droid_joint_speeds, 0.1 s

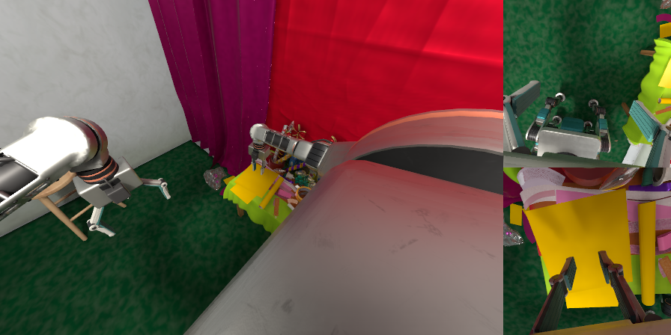R joints 50 40 -30 54 78 -96 104, 612 -561 80, -1 0 -100, -98 -18 0, 42. L joints 95 8 -79 87 121 -122 119, 572 -6 366, 0 0 -100, 0 -100 0, 144. Torso joints 172. Head -46 47. Camera 181 -57 812, 47 -49 -73, -72 -69 0

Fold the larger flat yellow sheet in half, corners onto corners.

[0.00, 0.00, 0.00, 0.00, 0.00, 0.00, 0.00, 0.71, 0.00, 0.00, 0.00, 0.00, 0.00, 0.00, 0.00, 0.00, 0.000, 0.00, 0.00]
